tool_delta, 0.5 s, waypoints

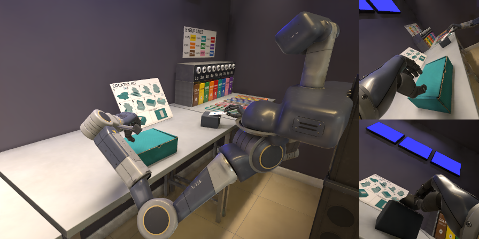R 311 384 1372, -94 18 30, -17 -98 5, 0, tips 15 42 123, 22 52 125, 4 53 125, -12 53 121, -28 49 109. L -156 325 795, 14 82 56, -20 57 -80, 30, tips 15 -24 124, 21 -70 125, 4 -69 125, -12 -70 122, -28 -72 109. Base. Camera 1368, 1 31 95, 100 -4 0

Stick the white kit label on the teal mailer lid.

R504544490499501500500t502514495i499491496m500496498r500499499l500500500 L500500500500500500499t499500500i500500500m500499500r500499500l500500500 B500500500
